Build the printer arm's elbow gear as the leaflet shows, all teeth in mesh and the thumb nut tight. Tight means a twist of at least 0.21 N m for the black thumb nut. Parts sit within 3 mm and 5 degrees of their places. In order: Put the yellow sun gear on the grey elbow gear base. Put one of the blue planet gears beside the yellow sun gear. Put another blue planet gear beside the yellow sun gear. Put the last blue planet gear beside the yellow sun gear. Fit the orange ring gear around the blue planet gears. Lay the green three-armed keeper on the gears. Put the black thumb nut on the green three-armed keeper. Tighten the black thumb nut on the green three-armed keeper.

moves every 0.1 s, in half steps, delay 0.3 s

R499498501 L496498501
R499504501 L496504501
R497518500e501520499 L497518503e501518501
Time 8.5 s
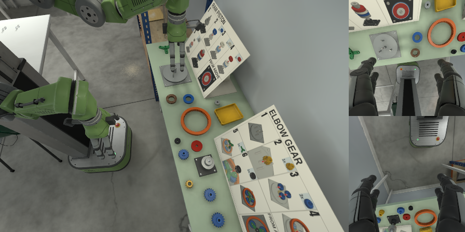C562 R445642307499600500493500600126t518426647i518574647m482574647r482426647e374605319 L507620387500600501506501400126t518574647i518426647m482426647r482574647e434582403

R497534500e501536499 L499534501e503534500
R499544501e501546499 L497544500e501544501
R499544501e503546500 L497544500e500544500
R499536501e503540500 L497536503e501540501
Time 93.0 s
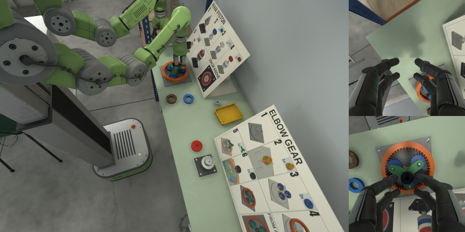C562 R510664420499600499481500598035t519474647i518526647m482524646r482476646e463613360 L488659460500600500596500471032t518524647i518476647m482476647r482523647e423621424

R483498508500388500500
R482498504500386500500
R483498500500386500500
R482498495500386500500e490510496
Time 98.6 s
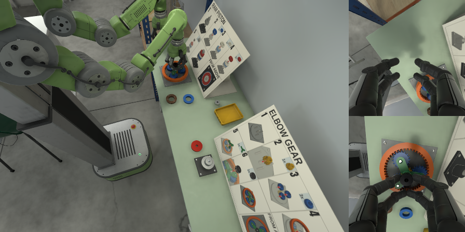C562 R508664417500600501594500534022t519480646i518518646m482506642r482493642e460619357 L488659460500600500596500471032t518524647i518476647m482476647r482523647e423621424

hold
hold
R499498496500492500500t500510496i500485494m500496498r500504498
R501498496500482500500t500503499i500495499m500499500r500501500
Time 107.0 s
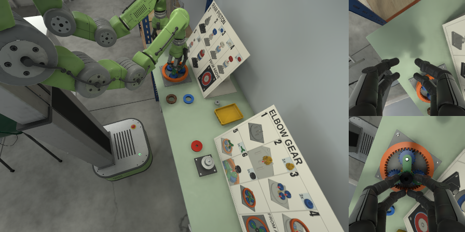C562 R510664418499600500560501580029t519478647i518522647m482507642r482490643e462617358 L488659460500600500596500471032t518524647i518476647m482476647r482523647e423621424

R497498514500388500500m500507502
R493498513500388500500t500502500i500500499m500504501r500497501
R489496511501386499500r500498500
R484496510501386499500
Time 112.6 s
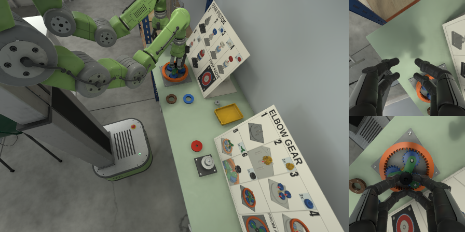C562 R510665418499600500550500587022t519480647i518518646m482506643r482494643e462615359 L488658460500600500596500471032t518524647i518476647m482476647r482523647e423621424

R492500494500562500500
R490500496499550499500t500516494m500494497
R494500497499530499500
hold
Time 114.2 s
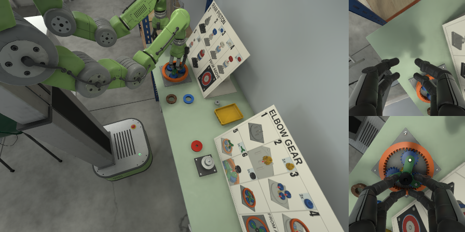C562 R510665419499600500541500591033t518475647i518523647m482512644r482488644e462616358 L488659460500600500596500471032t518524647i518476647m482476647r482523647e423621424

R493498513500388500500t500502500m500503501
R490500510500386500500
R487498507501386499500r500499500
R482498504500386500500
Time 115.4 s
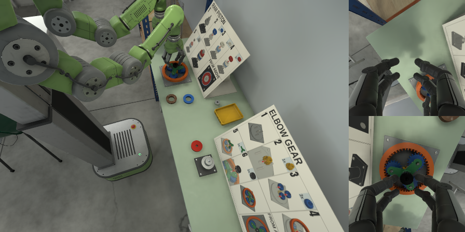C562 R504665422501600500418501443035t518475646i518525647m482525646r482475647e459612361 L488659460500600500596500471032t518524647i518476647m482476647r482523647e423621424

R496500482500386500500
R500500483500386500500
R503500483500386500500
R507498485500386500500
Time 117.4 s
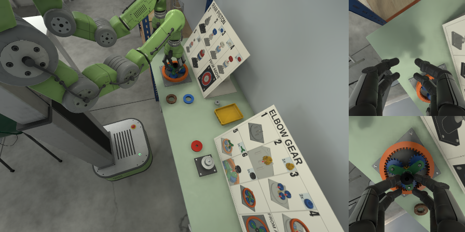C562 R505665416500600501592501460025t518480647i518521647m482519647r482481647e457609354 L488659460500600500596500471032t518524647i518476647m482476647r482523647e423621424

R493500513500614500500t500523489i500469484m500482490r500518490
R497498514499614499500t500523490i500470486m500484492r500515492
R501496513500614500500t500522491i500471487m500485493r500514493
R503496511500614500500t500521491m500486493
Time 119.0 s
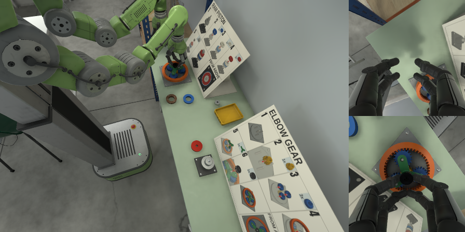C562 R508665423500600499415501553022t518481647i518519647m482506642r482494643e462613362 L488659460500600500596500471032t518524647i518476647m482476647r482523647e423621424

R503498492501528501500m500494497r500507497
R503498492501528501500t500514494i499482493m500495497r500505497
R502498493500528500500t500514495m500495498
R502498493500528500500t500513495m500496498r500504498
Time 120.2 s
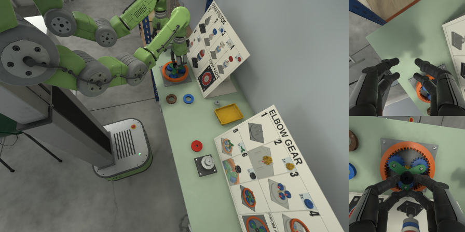C562 R510665421500600500465500594023t518482647i518520647m482506643r482494643e463614361 L488659460500600500596500471032t518524647i518476647m482476647r482523647e423621424

R496498493501528501500
R497498491501526501500
R496498493499528501500
R496498493499528501500
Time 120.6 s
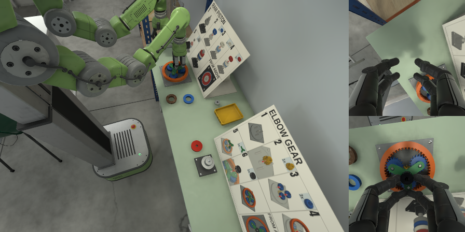C562 R510665420500600500487500599022t518482647i518520647m482506643r482494643e463614360 L488659460500600500596500471032t518524647i518476647m482476647r482523647e423621424

R496498493500528500500
R496496493500528500500
R496496493500528500500
R496496493500528500500
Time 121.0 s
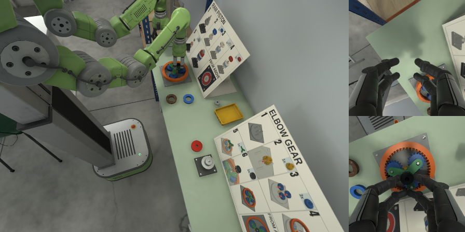C562 R510665420499600499505501600023t518482647i518520647m482506643r482494643e463615359 L488659460500600500596500471032t518524647i518476647m482476647r482523647e423621424

R496498493500528500500
R494498491501528501500
R493496493501528501500
R494498494500528500500
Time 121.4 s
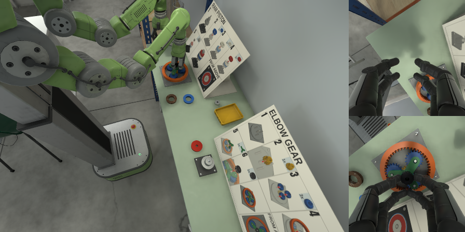C562 R510665419500600499529501596023t518482647i518520647m482506643r482494643e462616359 L488659460500600500596500471032t518524647i518476647m482476647r482523647e423621424

R493498496500528500500
R493498496500528500500
R493498496500528500500
R494498494500528500500
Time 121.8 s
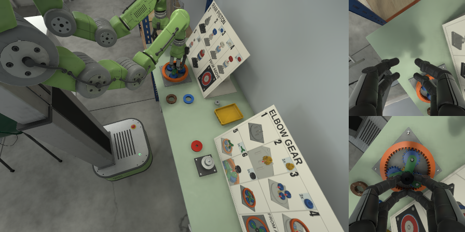C562 R510665418499600500547500588023t518482647i518521647m482506643r482494643e462617358 L488659460500600500596500471032t518524647i518476647m482476647r482523647e423621424

R496498496500528500500
R497498494500528500500t501511496i499482494m500497499r500504499
R497496491500528500500t501510496i499484494m500498499r500502499
R497496491500528500500t500511496i499482494m500496498r500504498
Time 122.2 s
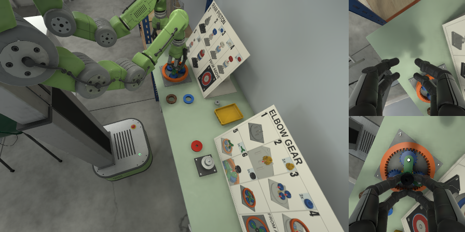C562 R509665417499600500567500575023t518482647i518521647m482506643r482494643e461617357 L488659460500600500596500471032t518524647i518476647m482476647r482523647e423621424

R494498494500528500500t500512496i499481493
R494498494501528499500i499480493m500495498r500505498
R494498494501528499500i499481493
R493498496500528500500i499481493
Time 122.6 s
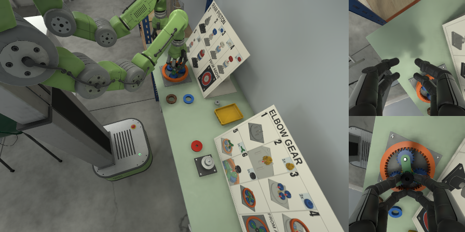C562 R509665416499600500581501559023t518482647i518520647m482507643r482494643e461618357 L488659460500600500596500471032t518524647i518476647m482476647r482523647e423621424

R493498496500530500500i499481493m500496498r500504498
R493498496501530501500t501511496i499482494
R493498496501528501500i499482494m500497499r500503499
R494498497500526500500t501510496i498483494
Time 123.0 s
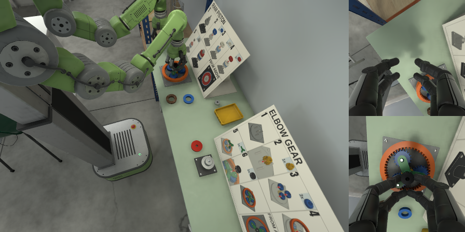C562 R508665416500600500590500543023t518482647i518521647m482507643r482494643e460619356 L488659460500600500596500471032t518524647i518476647m482476647r482523647e423621424

R497498494500518500500i498483494m500498499r500502499
Ri498483494
Ri498483494
Ri498483494
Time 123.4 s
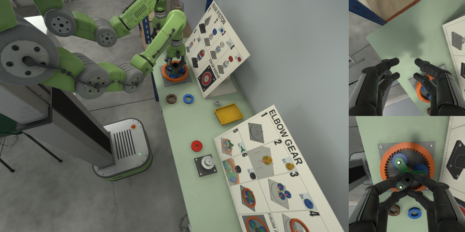C562 R507665416500600501598500521023t518483647i518521647m482507643r482494643e460619356 L488659460500600500596500471032t518524647i518476647m482476647r482523647e423621424

R500498494500498500500t500507497i499487496r500502499
R500498494499494499500t500503499i500495499m500499500r500501500
R503500494499486499500t500499500i500501500m500501500r500499500
R504500496500468500500t500499500i500501500m500502500
R507498499500448500500t500498500i500502500m500502500r500498500
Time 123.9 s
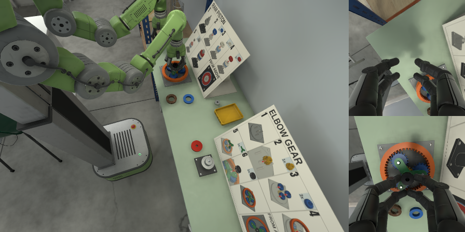C562 R507665416499600501598500520023t518482647i518521647m482507643r482494643e460619356 L488659460500600500596500471032t518524647i518476647m482476647r482523647e423621424

R511498503500420500500t500498500i500502500m500503500r500497500
R511498506500398500500t500495500i500505499m500508501r500491501
R508498511500390500500t500495500m500513502r500486502
R505498514500390500500i500502500m500513503r500487503
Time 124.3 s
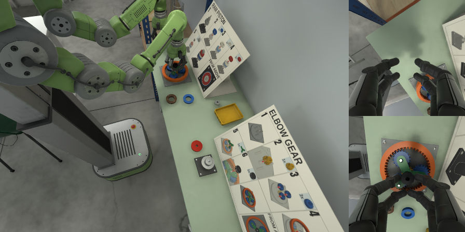C562 R508665416500600500593500537027t519480647i518523648m482508643r482493643e460619356 L488659460500600500596500471032t518524647i518476647m482476647r482523647e423621424

R503498514500390500500i500499500r500490502
R500498514501392499500m500505502
R498498510501404499500
R497500508500420500500m500502500
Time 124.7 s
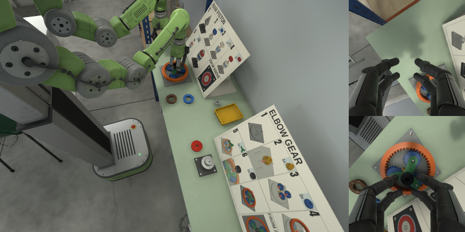C562 R510665419499600499532501595037t519475647i518527647m482520645r482480645e462616359 L488659460500600500596500471032t518524647i518476647m482476647r482523647e423621424

R496500507500436500500
R494500503500450500500
R494498500500472500500
hold
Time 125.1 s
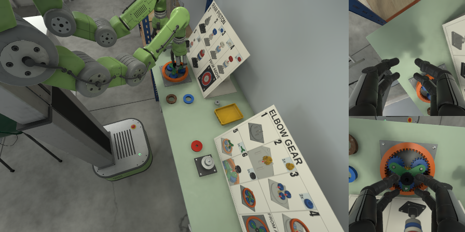C562 R509665421500600499461501592036t519475647i518526647m482525647r482475646e463613361 L488659460500600500596500471032t518524647i518476647m482476647r482523647e423621424

hold
hold
R500500497t500506499i500494499m500495500r500504500
R501500499500504500500m500490500r500510500
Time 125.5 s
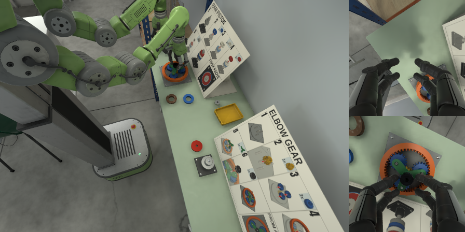C562 R508665422500600499440501580036t519475647i518526647m482525646r482475646e462613361 L488659460500600500596500471032t518524647i518476647m482476647r482523647e423621424

R501498499500506500500t500505500i500494500m500490500
R500496497500506500500t500504500i500495500m500495500r500504500
R500496497500506500500t500501500i500499500m500499500
R500498497500508500500t500510496i500484494m500486494r500513495
R500498497503510500500t500520491i500471486m500473486r500527487
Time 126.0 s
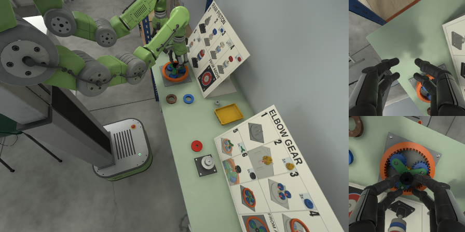C562 R509665422500600499443501582026t519479647i518521647m482517647r482484646e463613361 L488659460500600500596500471032t518524647i518476647m482476647r482523647e423621424

R499498496503512500500t500525488i500465481m500469482r500531482
R500496494500520500500t500524489i500467483m500480488r500521488
R500496494500526500500t500524489m500480489
R502496493500528500500t500523490i500468484m500481490r500520490
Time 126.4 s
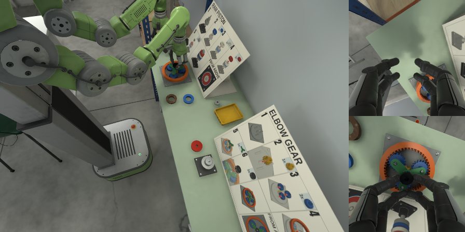C562 R509665422500600500448500585022t519481646i518519646m482505642r482494642e463613361 L488659460500600500596500471032t518524647i518476647m482476647r482523647e423621424

R502494493500528500500i500468485r500519490
R502496493500522500500t501522490i500469485m500482490r500518490
R500496494500514500500t501521491i500470486m500483491r500517490
R500496494500510500500t501520491i500471486m500484491r500516491
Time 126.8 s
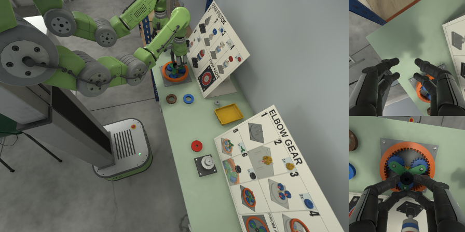C562 R510665421499600500465500594021t517482646i518519646m482505642r482495642e463613361 L488659460500600500596500471032t518524647i518476647m482476647r482523647e423621424

R500496494500510500500t501519492i499471487m500485492r500516492
R500496494500512500500i499472487r500515492
R500496494500512500500i499472488m500486493
R501496496500510500500i499472488
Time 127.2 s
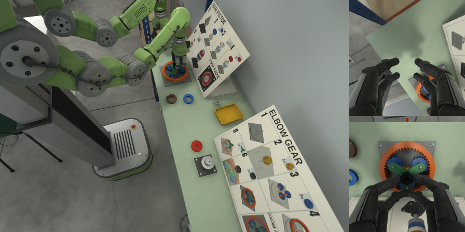C562 R510665421499600500474500597022t517482646i518519646m482505642r482495642e463614360 L488659460500600500596500471032t518524647i518476647m482476647r482523647e423621424

R501496496500510500500t501518493i499473488r500514493
R499496496500510500500i499473488
R499496496500510500500i499473488m500487493
R497498497500512500500t501517493i499474489m500487494r500513493
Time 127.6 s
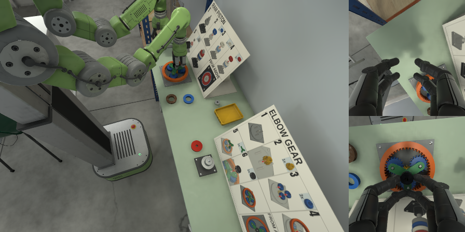C562 R510665421499600500481500598022t517482646i518520647m482505642r482494643e463614360 L488659460500600500596500471032t518524647i518476647m482476647r482523647e423621424

R496498496500512500500t501516493i498475489m500488494r500512494
R494498494500518500500t501516494i498476490m500489495r500511494
R494498494501524501500t501515494i498477491r500511495
R493498493500528503500i498477491m500490495r500510495
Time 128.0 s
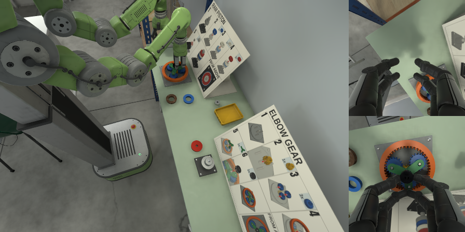C562 R511665420500600500490500599021t518482646i518519646m482505642r482494643e463614360 L488659460500600500596500471032t518524647i518476647m482476647r482523647e423621424

R490498493499528501500t501515494i498478491
R492498494500522500500i498478491m500491495r500509495
R493498496500514500500i498479492m500491496
R496498496500510500500t501514495i498479492r500509496
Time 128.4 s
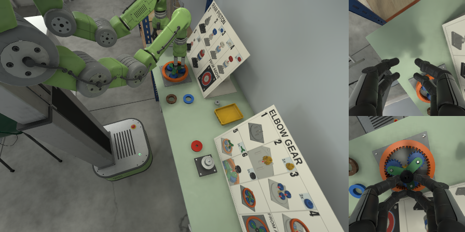C562 R511665420499600500508500600022t518482646i518519646m482505642r482494643e463614359 L488659460500600500596500471032t518524647i518476647m482476647r482523647e423621424

R496498496501510501500i498479491
R496498496501510501500t501514494i498479491
R496498496500510500500i497479491m500492496
R496498496500516500500i497479492r500509496
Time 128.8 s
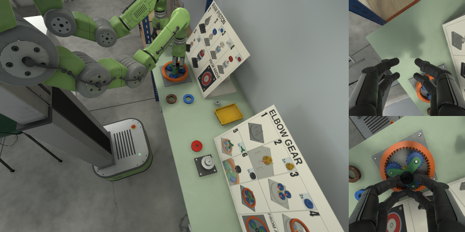C562 R510665419500600500518500598022t518482647i518520647m482505643r482494643e462615359 L488659460500600500596500471032t518524647i518476647m482476647r482523647e423621424

R494498494500524500500t501514495i497479492
R494498494500522500500t501514494i497479491
R496498496500514500500t501515494i497478491m500491496r500509495
R500498494500510500500i497478491
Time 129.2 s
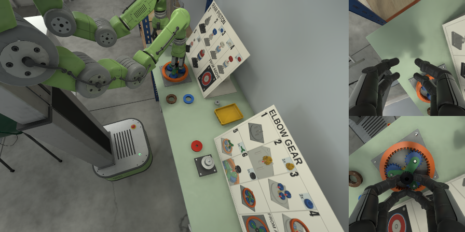C562 R510665419500600500528500596023t518481646i518520647m482505643r482494643e462616359 L488659460500600500596500471032t518524647i518476647m482476647r482523647e423621424

R501498496500510500500t500510496i497484494m500497498r500504498
R501498496500510500500t500511496i497482493m500495498r500506498
R500496494500510500500t500513495i497480492m500492496r500508496
R502496493500518500500t500516494i497476490m500489495r500512494
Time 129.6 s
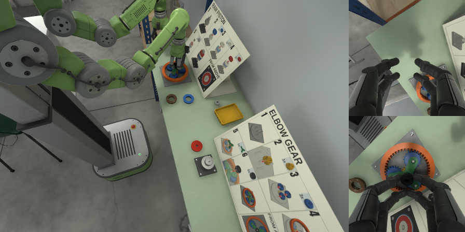C562 R509665419499600500539500592022t519482646i518520647m482505643r482494643e462616358 L488659460500600500596500471032t518524647i518476647m482476647r482523647e423621424

R502496493500526500500i497476490
R502496493501528499500i497476490
R500496492501528499500i497477490r500511495
R499496493500530500500t500516494i497478491m500490495r500510495
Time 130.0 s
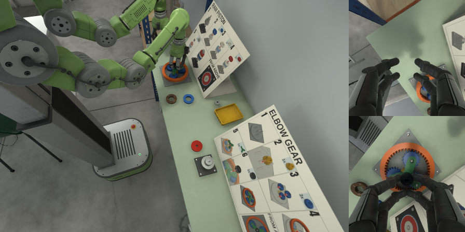C562 R509665418499600500549501587022t518482646i518520647m482505642r482494643e462616358 L488659460500600500596500471032t518524647i518476647m482476647r482523647e423621424

R497496494500530500500t500515494i497478491
R497496494500528500500i497479492m500491496r500509496
R496498496500526500500t501515494i497480492
R496498496500522500500i497480492m500492496
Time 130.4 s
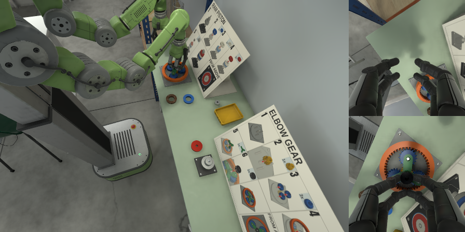C562 R510665417499600500564500576022t518481647i518519647m482505643r482494643e462617358 L488659460500600500596500471032t518524647i518476647m482476647r482523647e423621424

R494496497500514500500i497480492
R494496500501510501500i497480492r500508496
R496498501501510501500t501514494i497480492
R496496501500510500500i497481492
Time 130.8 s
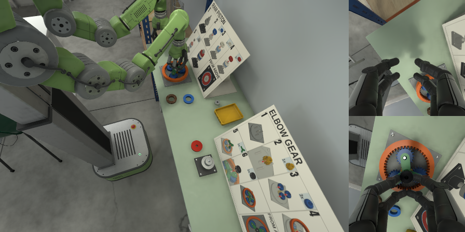C562 R510665416500600500579500562022t518481647i518519646m482505643r482494643e461617357 L488659460500600500596500471032t518524647i518476647m482476647r482523647e423621424

R493496501500510500500i497481492
R494496503500510500500t501515494i497481492m500491496r500509495
R494496503501508501500i497480492
R494496503503508500500t501516494i496480492r500510495
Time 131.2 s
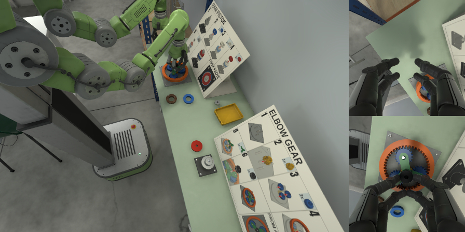C562 R510665416499600500583501556022t518481647i518518646m482505643r482494643e461618357 L488658460500600500596500471032t518524647i518476647m482476647r482523647e423621424

R493498501501510499500i496479492m500490495
R491496503500510500500i496479492
R493496504500510500500i496479491
R494498503501510501500i496479491
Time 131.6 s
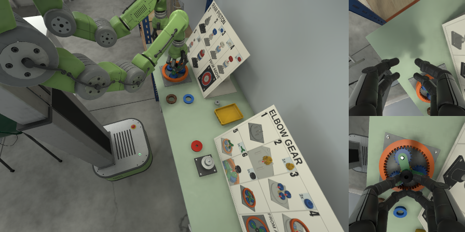C562 R509665416500600500586500550022t518481647i518518646m482505643r482494643e461618357 L488658460500600500596500471032t518524647i518476647m482476647r482523647e423621424

R494498503501510501500i496479492
R496496501500510500500i496479492m500491496
R496496501500510500500i496480492
R496496501500508500500i496480492r500509496
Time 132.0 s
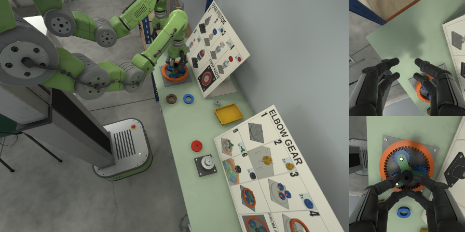C562 R509665416499600500590500544022t518481647i518519646m482505643r482494643e461618357 L488659460500600500596500471032t518524647i518476647m482476647r482523647e423621424

R496496501503508500500t501515494i496480492
R496496501503506500500i496480492
Ri496480492
R497496500500500500500i496480492
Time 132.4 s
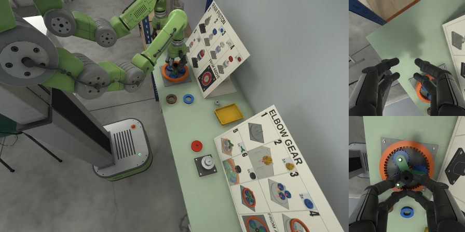C562 R509664416500600500593501538022t518481647i518519646m482505643r482494643e461618357 L488659460500600500596500471032t518524647i518476647m482476647r482523647e423621424

Ri496480492
Rt500512496i497485495m500493497r500507497
R499498501500494500500t500504499i499495499m500498499r500502499
R499498501500484500500t500499500i500501500m500501500r500499500
R501498501501468501500t500499500i500501500m500501500r500499500
